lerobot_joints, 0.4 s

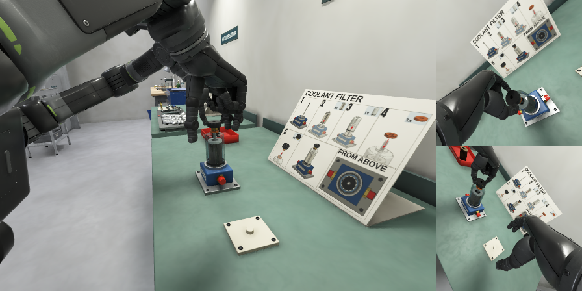R joints 123 44 -80 94 95 -80 24, 540 -153 1089, 0 0 -100, 86 50 0, 83, tips 15 -3 125, 24 96 126, 6 96 125, -10 40 66, -21 39 60. L joints 122 26 -87 83 77 -85 58, 607 91 1051, 0 0 -100, -100 0 0, 22, tips 17 -22 125, 14 -73 126, 6 -44 70, -10 -42 62, -22 -41 56. Torso joints 181. Camera 440 -517 1183, 27 91 -32, 96 -29 -3
{"right_j1.pos": 122.9, "right_j2.pos": 43.6, "right_j3.pos": -80.1, "right_j4.pos": 93.9, "right_j5.pos": 94.8, "right_j6.pos": -80.0, "right_j7.pos": 23.9, "right_grip.pos": 87, "right_thumb_x.pos": 15.5, "right_thumb_y.pos": -2.6, "right_thumb_z.pos": 124.6, "right_index_x.pos": 24.2, "right_index_y.pos": 95.7, "right_index_z.pos": 125.8, "right_middle_x.pos": 6.3, "right_middle_y.pos": 96.1, "right_middle_z.pos": 125.4, "right_ring_x.pos": -9.6, "right_ring_y.pos": 40.3, "right_ring_z.pos": 66.0, "right_little_x.pos": -21.4, "right_little_y.pos": 39.1, "right_little_z.pos": 59.6, "left_j1.pos": 121.5, "left_j2.pos": 26.2, "left_j3.pos": -87.4, "left_j4.pos": 83.5, "left_j5.pos": 77.0, "left_j6.pos": -84.5, "left_j7.pos": 57.6, "left_grip.pos": 22, "left_thumb_x.pos": 17.4, "left_thumb_y.pos": -21.8, "left_thumb_z.pos": 124.7, "left_index_x.pos": 14.1, "left_index_y.pos": -72.5, "left_index_z.pos": 125.9, "left_middle_x.pos": 6.2, "left_middle_y.pos": -44.3, "left_middle_z.pos": 69.9, "left_ring_x.pos": -9.8, "left_ring_y.pos": -42.0, "left_ring_z.pos": 61.8, "left_little_x.pos": -22.0, "left_little_y.pos": -41.1, "left_little_z.pos": 55.5, "t1.pos": 181.5}

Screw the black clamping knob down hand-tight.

{"right_j1.pos": 122.9, "right_j2.pos": 43.7, "right_j3.pos": -80.1, "right_j4.pos": 93.9, "right_j5.pos": 94.8, "right_j6.pos": -80.0, "right_j7.pos": 23.9, "right_grip.pos": 87, "right_thumb_x.pos": 15.6, "right_thumb_y.pos": -2.5, "right_thumb_z.pos": 124.6, "right_index_x.pos": 24.2, "right_index_y.pos": 95.9, "right_index_z.pos": 125.8, "right_middle_x.pos": 6.2, "right_middle_y.pos": 96.3, "right_middle_z.pos": 125.3, "right_ring_x.pos": -9.6, "right_ring_y.pos": 39.5, "right_ring_z.pos": 65.4, "right_little_x.pos": -20.8, "right_little_y.pos": 39.5, "right_little_z.pos": 59.1, "left_j1.pos": 121.5, "left_j2.pos": 26.2, "left_j3.pos": -87.4, "left_j4.pos": 83.5, "left_j5.pos": 77.0, "left_j6.pos": -84.5, "left_j7.pos": 57.6, "left_grip.pos": 7, "left_thumb_x.pos": 14.6, "left_thumb_y.pos": -33.9, "left_thumb_z.pos": 122.5, "left_index_x.pos": 17.1, "left_index_y.pos": -58.5, "left_index_z.pos": 122.9, "left_middle_x.pos": 6.1, "left_middle_y.pos": -44.4, "left_middle_z.pos": 70.2, "left_ring_x.pos": -9.9, "left_ring_y.pos": -42.0, "left_ring_z.pos": 61.1, "left_little_x.pos": -21.8, "left_little_y.pos": -41.1, "left_little_z.pos": 55.6, "t1.pos": 181.4}
